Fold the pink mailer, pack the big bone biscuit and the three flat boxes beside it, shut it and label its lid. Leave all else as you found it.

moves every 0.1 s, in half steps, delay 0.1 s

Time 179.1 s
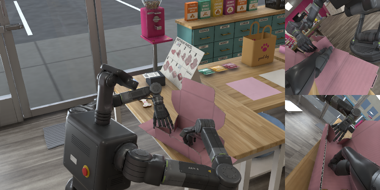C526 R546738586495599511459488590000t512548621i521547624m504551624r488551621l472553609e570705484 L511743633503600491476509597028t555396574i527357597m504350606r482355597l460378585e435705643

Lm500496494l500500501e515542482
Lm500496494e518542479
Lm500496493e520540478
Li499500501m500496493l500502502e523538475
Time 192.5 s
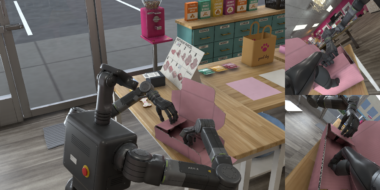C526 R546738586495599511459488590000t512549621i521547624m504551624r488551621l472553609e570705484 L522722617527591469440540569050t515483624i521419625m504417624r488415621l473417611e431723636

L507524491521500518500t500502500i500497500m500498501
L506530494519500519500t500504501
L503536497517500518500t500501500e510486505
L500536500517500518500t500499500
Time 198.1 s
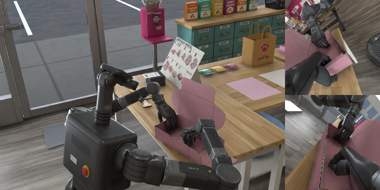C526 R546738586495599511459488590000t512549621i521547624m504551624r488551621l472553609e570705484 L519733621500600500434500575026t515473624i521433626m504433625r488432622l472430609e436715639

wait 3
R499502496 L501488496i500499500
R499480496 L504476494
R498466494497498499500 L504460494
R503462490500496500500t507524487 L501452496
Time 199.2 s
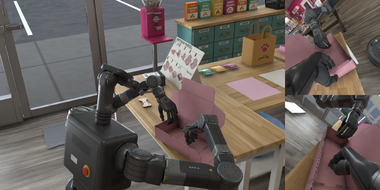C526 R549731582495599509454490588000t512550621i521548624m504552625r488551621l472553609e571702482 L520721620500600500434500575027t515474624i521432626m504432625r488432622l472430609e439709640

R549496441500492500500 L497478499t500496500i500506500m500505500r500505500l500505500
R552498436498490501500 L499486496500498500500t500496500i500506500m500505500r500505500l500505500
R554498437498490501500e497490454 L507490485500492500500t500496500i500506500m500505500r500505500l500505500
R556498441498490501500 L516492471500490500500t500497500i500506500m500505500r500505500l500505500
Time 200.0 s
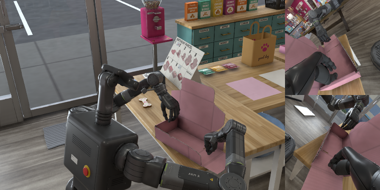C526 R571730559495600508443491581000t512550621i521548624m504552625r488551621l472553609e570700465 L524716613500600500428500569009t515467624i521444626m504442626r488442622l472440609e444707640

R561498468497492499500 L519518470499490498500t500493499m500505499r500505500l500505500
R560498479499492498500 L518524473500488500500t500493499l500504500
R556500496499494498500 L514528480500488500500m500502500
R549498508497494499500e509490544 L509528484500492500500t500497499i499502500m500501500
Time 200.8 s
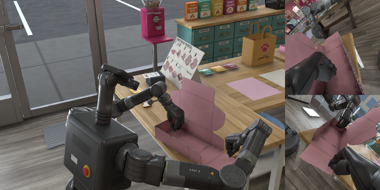C526 R594730556495600505436493576000t512550621i521548624m504552625r488551621l472553609e572698476 L531725604500600500419500559000t514457623i521449626m504451625r488449622l472447609e446713637

R550502540499498498500 L499536496500496500500
R546500541499498498500 L499534496500496500500
R538498536499498496500 L499526498
R526498527 L497520499
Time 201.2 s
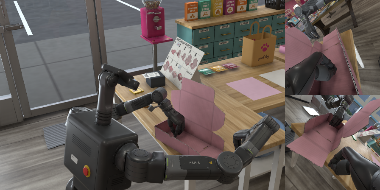C526 R605731564495600504434494575000t512550621i521548624m504552625r488551621l472553609e572694493 L532733603500600500418500557000t515454622i522449626m505451625r488449622l472447609e445717635

R512498515
R502498506
hold
hold
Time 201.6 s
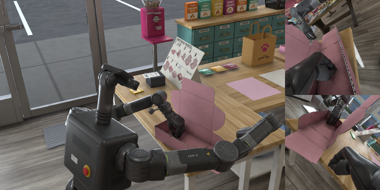C526 R609731568496600504434495575000t512550621i521548624m504552625r488551621l472553609e570691502 L532736603500600500418500557000t515454622i522449626m505451625r488449622l472447609e444718635

hold
L498500501
hold
R493496498
L496498499
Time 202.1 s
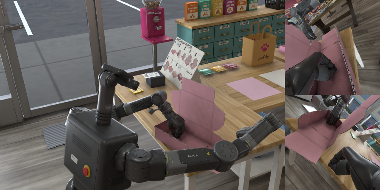C526 R609731568497600504434495575000t512550621i521548624m504552625r488551621l472553609e571691502 L532736603500600500418500557000t515454622i522449626m505451625r488449622l472447609e444718635

hold
hold
R496498501
hold
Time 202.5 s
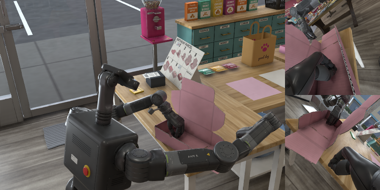C526 R609731568497600504434495575000t512550621i521548624m504552625r488551621l472553609e571691501 L531736603500600500418500557000t515454622i522449626m505451625r488449622l472447609e444718635

L498502501
L498506501
L498512501
L498512501
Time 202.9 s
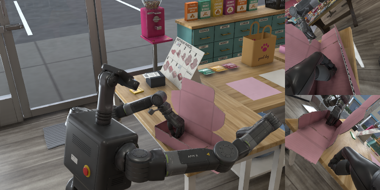C526 R609731568497600504434495575000t512550621i521548624m504552625r488551621l472553609e571691502 L531737603500600500418500557000t515454622i522449626m505451625r488449622l472447609e443719635

L497514499
L498518501
L498520501
L496522501
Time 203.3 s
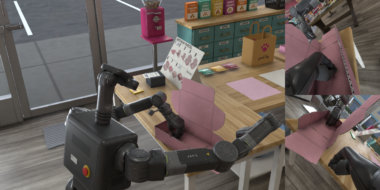C526 R608731568497600504434495575000t512550621i521548624m504552625r488551621l472553609e570691502 L532738603501600499418501557000t514454622i522451625m505451625r488449622l472447609e443719635

L496524501
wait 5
Rt507520489i499494497m500492496
Rt521525487i502520504m499508503r499507502l500501501
Rt535532480i505555500m499543507r496532506l496509502
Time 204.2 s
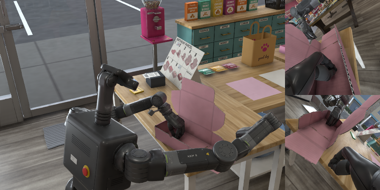C526 R608731568497600504434495575000t512550621i521548625m504552625r488551621l472553609e570691502 L532738603501600499418502557000t514454623i522451625m505451625r488449622l472447609e443720635

Rt542538471i507582479m499581493r495563498l487534499
Rt532535465i504567472m501586476r496576482l485555487
Rt511527468i500539475m502559470r499560473l490555477
Rt503516479m502521484r500531479l499536478
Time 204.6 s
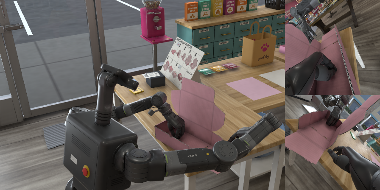C526 R608731568497600504434495575025t556587595i528627612m502627623r483610622l460584609e570691502 L532738603501600499418502557000t514454623i522451625m505451625r488449622l472447609e443720635

Rt496507492i499507493m501509491r500512488l502514489
Rr500506494l503507494
R498506501l501504497
R500520500503500501500r500502498
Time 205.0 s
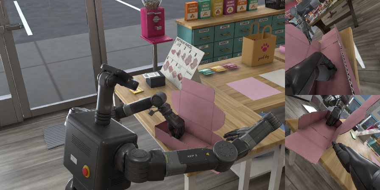C526 R608731568497600504434495575030t556603575i527643598m504653603r482643599l459620588e570691502 L532738603501600499418502557000t514454623i522451625m505451625r488449622l472447609e443720635

R500532500t500501499
R498536501503500501500l500501498
R498536501503498501500
R498536501
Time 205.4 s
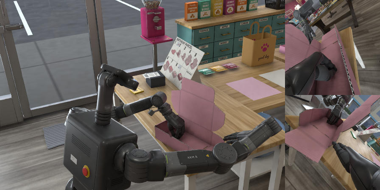C526 R609737568496600505434493575030t556604575i527644597m504654602r483645598l460623585e570694502 L532738603501600499418502557000t514454622i522451625m505451625r488449622l472447609e443720635

R492528494503500501500t501500500l500501499
R483514481e508518451
R476502468l500502498
R467498467l500502498
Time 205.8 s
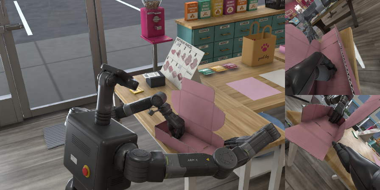C526 R607743566495600507434492575030t557603574i527644597m504654602r483645597l460623586e570698498 L532738603501600499418502557000t514454622i522451625m505451625r488449622l472447609e443720635

R462500471
R462500475501502502500t499500500i500501499 L494524502
R461498478501506502500i501501499
R455494480500510500500l500499501
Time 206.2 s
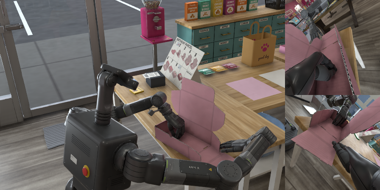C526 R600743560495600507434492575030t557604574i525644597m504654602r483645597l460624584e571702484 L532738603501600499418502557000t514454622i522451625m505451625r488449622l472447609e443720635

R452494483500514500500i503500499
R447496487501516502500
R444498490501518502500i503499500
R442500492500518500500i503501498e491496444
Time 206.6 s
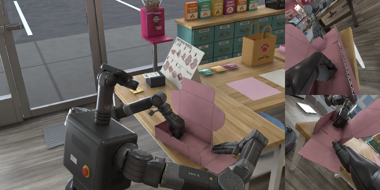C526 R591743556496600507442492581030t556604574i526643598m504654602r483645597l460623585e570704470 L532738603501600499418502557000t514454622i522451625m505451625r488449622l472447609e443720635

R441500495500518500500
R439498496501518502500
R441496501501518502500i500503495
R448498509500518500500i499503496
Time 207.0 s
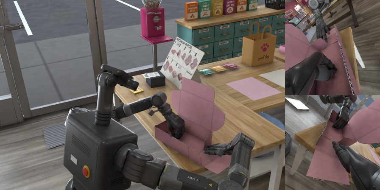C526 R579743555496600508454491588029t556604574i528641600m503653602r483645597l460623585e568703459 L532738603501600499418502557000t514454622i522451625m505451625r488449622l472447609e443720635

R456500519500518500500m502500499
R460500524500518500500i499503496
R464500525500518500500
R471498525500516500500m501500500
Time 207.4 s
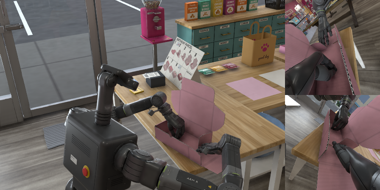C526 R569743557497600508467491594029t556603574i527641600m504653602r483645597l460623585e567703457 L532738603501600499418502557000t514454622i522451625m505451625r488449622l472447609e443720635

R476498523500514500500m501501499
R482498521500510500500
R489498517500506500500
hold
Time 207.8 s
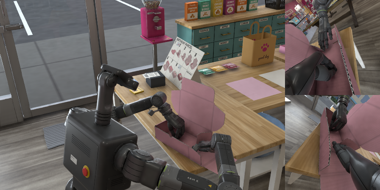C526 R564743562498600508477491597028t556603574i526641600m505652603r483645597l460623585e567704459 L532738603501600499418502557000t514454622i522451625m505451625r488449622l472447609e443720635

R497498503
Rm500502499
hold
hold
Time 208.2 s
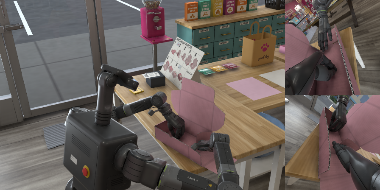C526 R564743563498600508478491597029t556603574i526641600m505653603r483645597l460623585e568704459 L532738603501600499418502557000t514454622i522451625m505451625r488449622l472447609e443720635

hold
R501498502m499502498
R501498504
hold
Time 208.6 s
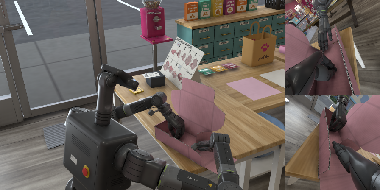C526 R564743563498600508478491597029t556603574i526641600m505653603r483645597l460623585e568704459 L532738603501600499418502557000t514454622i522451625m505451625r488449622l472447609e443720635

R501500502500502500500
Rm498502497
Rm498501498
R499498498m498502496
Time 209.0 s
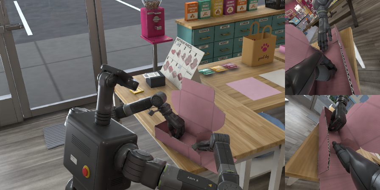C526 R564743563498600509478491597029t556603574i526641600m505653603r483645597l460623585e568704460 L532738603501600499418502557000t514454622i522451625m505451625r488449622l472447609e443720635

R509498489500496500500
R517498475500492500500m499503495
R529500460500490500500m499503494e494486470
R534500452500486500500m499503494
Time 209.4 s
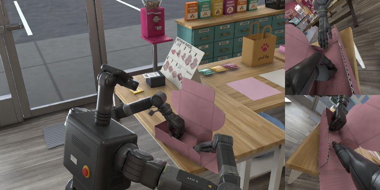C526 R567743560498600509475491596028t556603574i526641600m504652604r483645597l460623585e567703457 L532738603501600499418502557000t514454622i522451625m505451625r488449622l472447609e443720635

R535500448500484500500m500503495
R535498448498486501500m501502497
R537496449497486499500
R536496452499484498500m501502498
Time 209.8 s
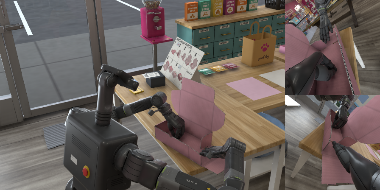C526 R575743549497600508465491593028t556603574i526642600m504652604r483645597l460623585e565701450 L532738603501600499418502557000t514454622i522451625m505451625r488449622l472447609e443720635

R536496452500484500500m500503496
R532494451498486501500
R524492447498490501500
R513494445498492501500m500502498
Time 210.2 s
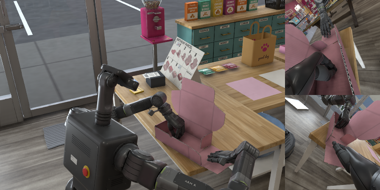C526 R582742538496600508455491589029t556603574i526642600m504652604r483645597l460623585e564700446 L532738603501600499418502557000t514454622i522451625m505451625r488449622l472447609e443720635

R495496442500494500500
R480496443500494500500
R466496450m500502497
R457498456m500501499
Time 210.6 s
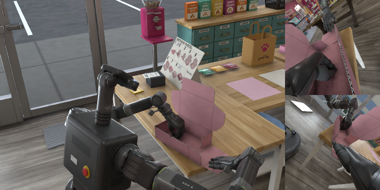C526 R581741526496600508451491587030t556603574i526642600m504654601r483645597l460623585e560696438 L532738603501600499418502557000t514454622i522451625m505451625r488449622l472447609e443720635

R450498460m500499500
R446500461m500498502
R445500468
R443500477498502501500
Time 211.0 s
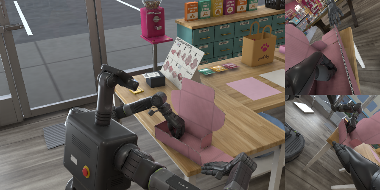C526 R570741518496600508451491587029t556603574i526642599m504653602r483645597l460623585e553689428 L532738603501600499418502557000t514454622i522451625m505451625r488449622l472447609e443720635

R441502495 L494526502
R440506510500502500500
R444506521
R454506526
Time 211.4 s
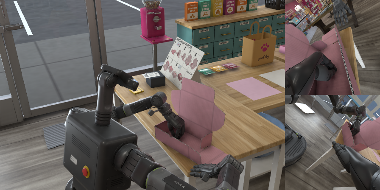C526 R558742517497600508452492587029t556603574i526642599m504653602r483645597l460623585e548684423 L532738603502600499418502557000t514454622i522451625m505451625r488449622l472447609e443720635

R465504527
R475502526
R487498517
hold
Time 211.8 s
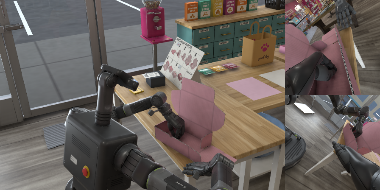C526 R552743522496600508452492587029t556603574i526642599m504653602r483645597l460623585e550686424 L532738603502600499418502557000t514454622i522451625m505451625r488449622l472447609e443720635

hold
hold
R523502511
R546504522499498503500
R553502530499494503500e532532538
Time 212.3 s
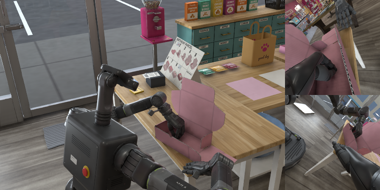C526 R553743522497600508452491587029t556603574i526642599m504653602r483645597l460623585e551687425 L532738603502600499418502557000t514454622i522451625m505451625r488449622l472447609e443720635

R547500532500492500500
R541500532499490498500 Li498516492
R536500532500490500500
R538500536500490500500 Li498516492
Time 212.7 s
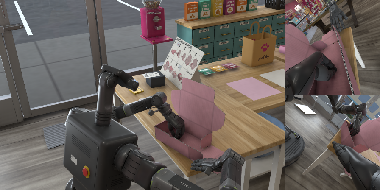C526 R563744529495600507447491585029t556603574i526642599m504653602r483645597l460623585e557694434 L532738603502600499418502557000t513454622i521451625m505451625r488449622l472447609e443720635

R539498539499488498500r498500500
R542498549499484498500
R544498559500482500500r497500500
R531498559500482500500
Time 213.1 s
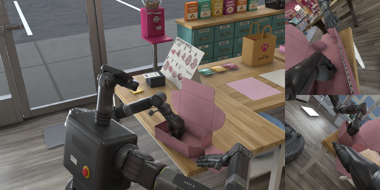C526 R571743537495600507439491579029t556603574i526642599m504653602r484644598l460623585e563700445 L532738603501600499418502557000t513454622i521451625m505451625r488449622l472447609e443720635

R517500555500482500500
R507500551499480498500
R502498550499478498500r501500500
R498498549499474498500
